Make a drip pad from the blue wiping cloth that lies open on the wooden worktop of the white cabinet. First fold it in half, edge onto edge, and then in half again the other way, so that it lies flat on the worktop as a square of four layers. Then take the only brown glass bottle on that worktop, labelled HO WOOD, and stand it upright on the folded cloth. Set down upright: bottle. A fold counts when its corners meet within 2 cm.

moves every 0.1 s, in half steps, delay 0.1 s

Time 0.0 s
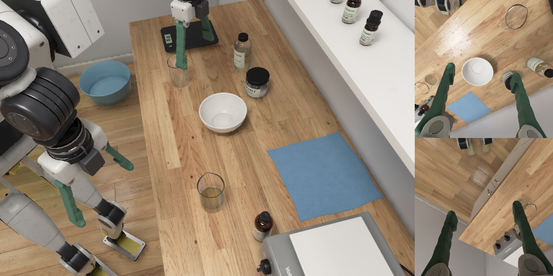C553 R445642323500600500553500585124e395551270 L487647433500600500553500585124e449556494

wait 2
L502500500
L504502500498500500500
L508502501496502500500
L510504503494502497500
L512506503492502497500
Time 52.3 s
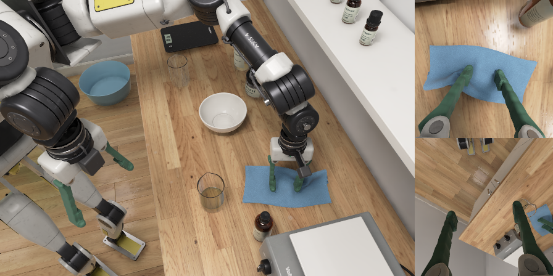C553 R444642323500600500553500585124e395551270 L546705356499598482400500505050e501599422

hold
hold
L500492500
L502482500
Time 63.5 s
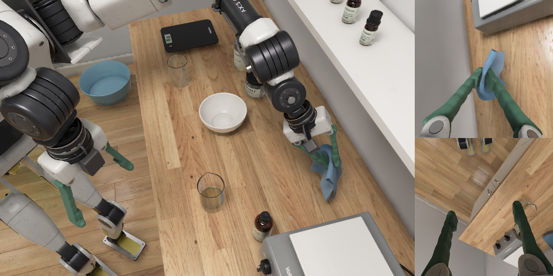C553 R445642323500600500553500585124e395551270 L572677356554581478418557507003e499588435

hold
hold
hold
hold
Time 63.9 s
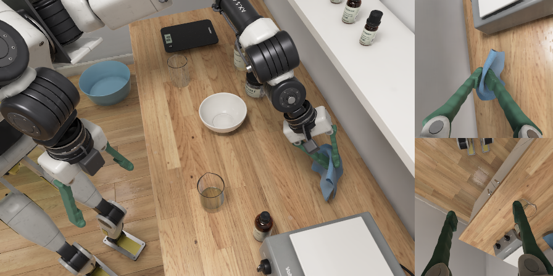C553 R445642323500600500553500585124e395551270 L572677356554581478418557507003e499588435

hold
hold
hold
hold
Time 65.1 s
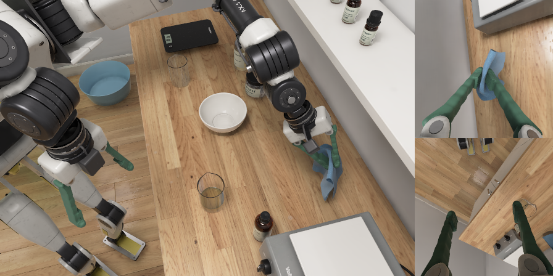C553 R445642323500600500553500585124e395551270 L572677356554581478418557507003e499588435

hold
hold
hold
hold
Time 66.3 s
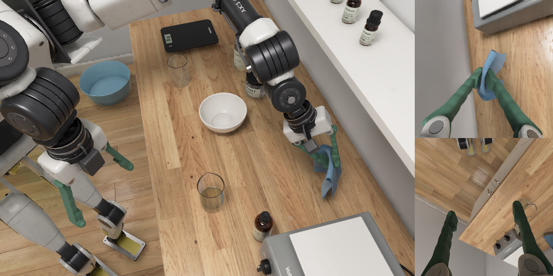C553 R444642323500600500553500585124e395551270 L572677356554581478418557507003e499588436

L480498504500528500500e497510548
L471498507500540500500e493514568
L465496507500546502500
L468494503498544502500
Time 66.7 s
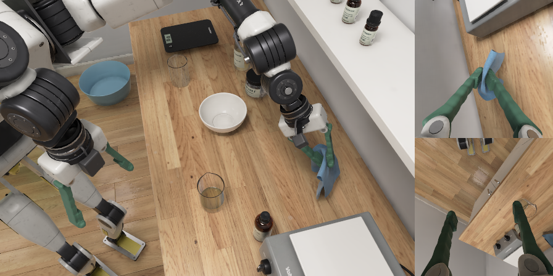C553 R444642323500600500553500585124e395551270 L568677357549581468421557523003e498590444

L472498503498536500500
L484496502500520500500
hold
hold
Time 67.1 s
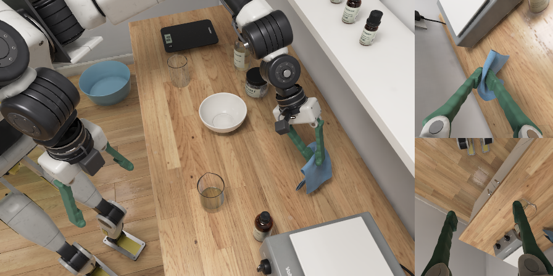C553 R445642323500600500553500585124e395551270 L562676358539581457429557542003e496591453

hold
hold
hold
hold
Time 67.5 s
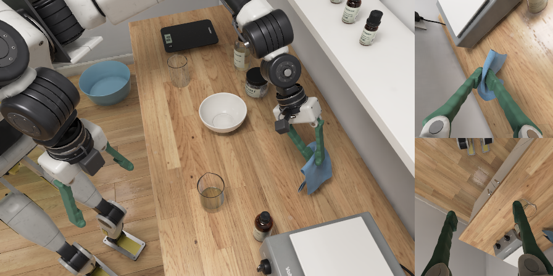C553 R445642323500600500553500585124e395551270 L562676358539581457429556542003e496591453

L500500500
hold
hold
hold
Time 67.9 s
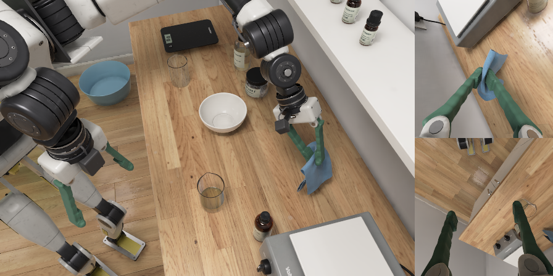C553 R445642323500600500553500585124e395551270 L562676358539581457429556542003e496591453

R512506501505516488460e488504477 L484492496498486504500
R522514500512534475460e483516450 L469484493493470509500
R526518501517546468460 L455474490493460511500
R532518503520554462460 L449470487493454513500
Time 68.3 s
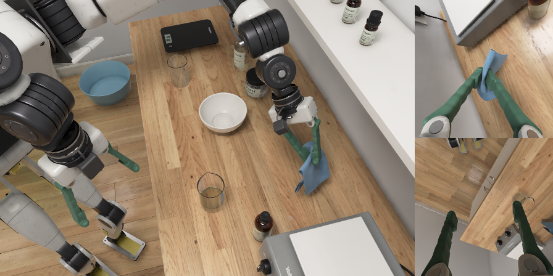C553 R448644323512599504566489574119e393554261 L558674357541582460421554529003e496589453

R537522510520556460460 L449472489493450513500
R541522514520556460460 L452472493493450513500e500468462
R541522514520556460460 L454472496490450515500e498464458
R539522512520554460460 L456470494490450515500
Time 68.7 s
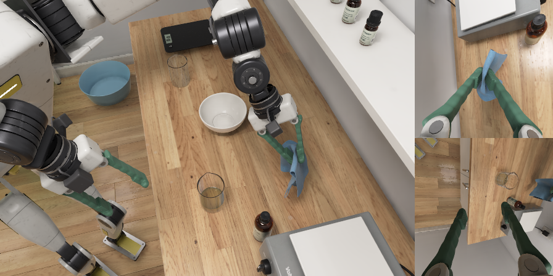C553 R456649325544590507583457537063e394560257 L546667355546584471412546494003e496583446

R535522509518552462460 L463472492493454513500
R533520507518550464460e543500575 L471474493495456514500
R535518513531544471472e527502549 L472472495492450515500e493464447
R536518520549534477500e515532487 L472470497490442517500e483450444
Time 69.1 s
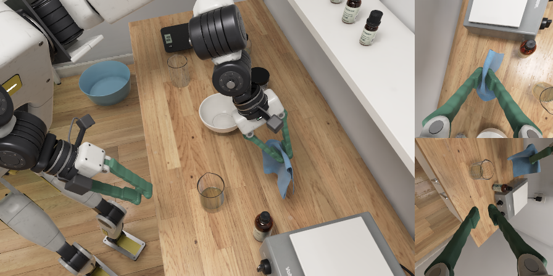C553 R464653327567574498574433497006e402561267 L539661353546587481416536460003e495576436

R538522518560526480500e510572441 L468470495490438517500e475438443
R541526516564522480500e506600420 L468470495490438517500e473442447
R544526520566522482500e502618418 L472470495490438517500e475454451
R547524529566520482500e497636423 L476472500490436519500e476460455
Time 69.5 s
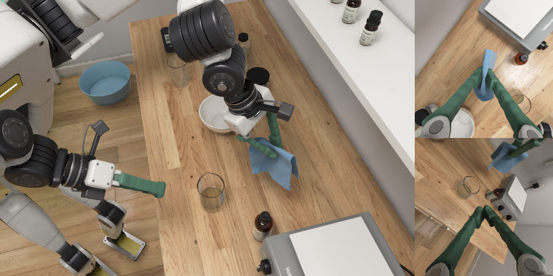C553 R472657331577563511561433457000e404574257 L533655353541591493436523427003e491566427

R543520528558518484500e490636435 L480476502490444517500e477466464
R536516520548516485500e485624448 L484478500493454513500e484480474
R532514517544514486500e480620458 L486478499493460511500e488484479
R528514517541512488500e475628467 L486482497493462511500e486482481
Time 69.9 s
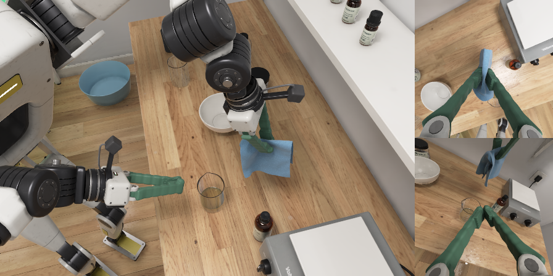C553 R482662338587544524544457421000e402607243 L528649352530595502474510404003e486559419

R527512515537512488500e476626480 L490484497493466509500e486482483
R527510515533510487500e480614496 L492484499495468510500
R527510515531510487500e485602509 L492484499495470510500
R528510517535510487500e489602525 L492484499495468510500e489486487
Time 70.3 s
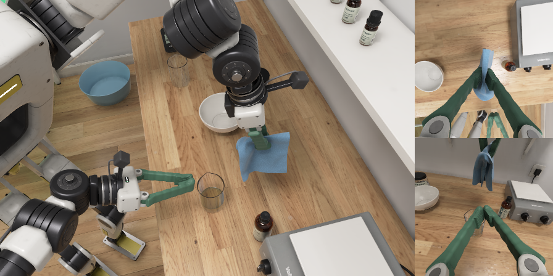C553 R487665340591533525534475409000e399627241 L526645352523597503496504400003e484556416

R532510519539512488500e490612539 L492482499495464510500e487484489
R529508513533512487500e490602545 L494482499495468510500e493492493
R516506506517506490500e493560529 L496492500497482506500
hold
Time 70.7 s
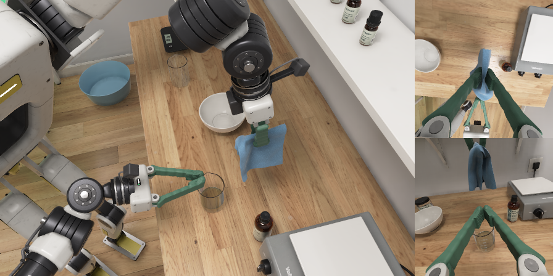C553 R493668344595519524524500403000e396650249 L524641352514599504522500403003e482554413

hold
hold
hold
hold
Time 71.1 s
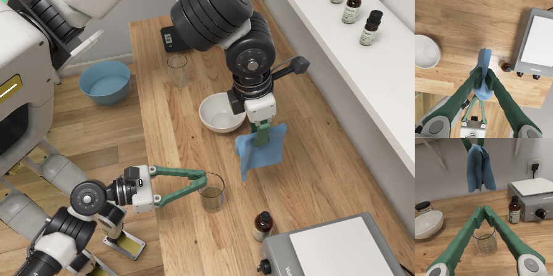C553 R493667344596517524524500403000e396651249 L524641352514599504523501403003e482554413

R502500500
hold
hold
hold
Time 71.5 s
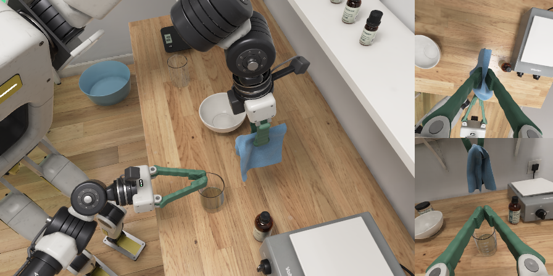C553 R493667344596517524524500403000e396651249 L524641352514599504523501403003e482554413

hold
hold
hold
hold
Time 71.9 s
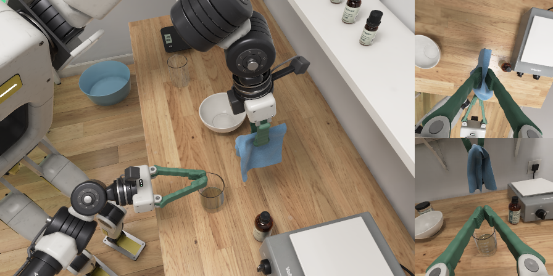C553 R493667344596517524524500403000e396651249 L524641352514599504523501403003e482554413

R502500502500500500530
R509494515500500498500
R517488528503500494500
R528484541503500492500
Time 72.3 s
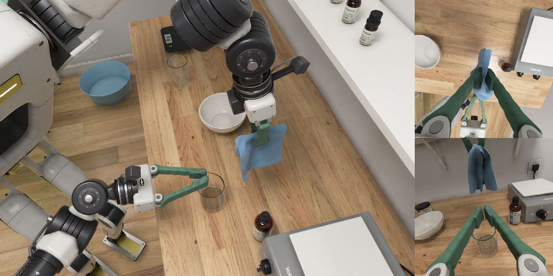C553 R495666346596515524524500403014e398651253 L524641352514599504523501403003e482554413

R536484546503500490500
R536484542501500492500
R533488529501502494500
R528490521
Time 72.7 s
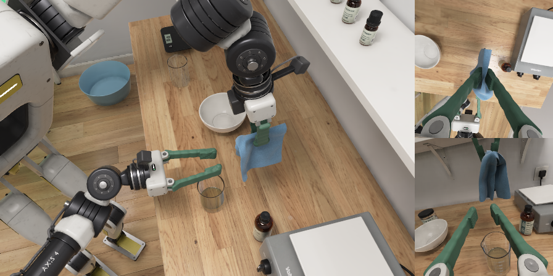C553 R502663355597510524524500403030e404653263 L524641352514599504523501403003e482554413

R523494514500500496500
R513496507
R504500502
hold
